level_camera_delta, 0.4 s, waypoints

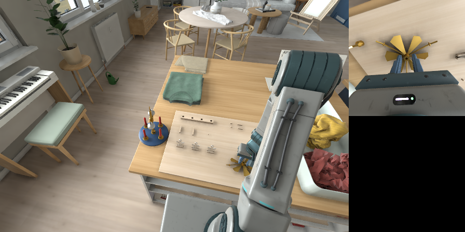R 353 745 354, -1 100 0, -94 0 35, 28. Base. Head 10 48. Camera 784, 0 74 67, 100 0 0

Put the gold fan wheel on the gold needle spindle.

R500503499500500500500 B500500500
